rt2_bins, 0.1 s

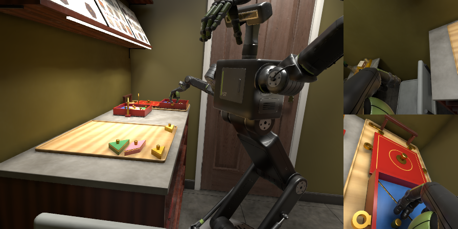R 23 -810 914, 8 -6 -99, 56 -83 9, 25, tips 15 27 124, 24 67 125, 6 67 125, -10 40 66, -22 40 59. L 340 253 1276, 0 0 -100, -100 0 0, 96, tips 15 12 123, 21 -106 124, 4 -106 125, -13 -107 122, -28 -104 102. Base. Camera 705 789 1196, -38 -90 -22, -93 38 4

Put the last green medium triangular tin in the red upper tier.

0 131 130 136 128 128 129 185 128 128 128 128 128 128 128 128 128 128 128 128 128 128 128 128 128 128 128 128 128 0 128 128 128 128 128 128 128 128 128 128 128 128 128 128 128 128 128 128
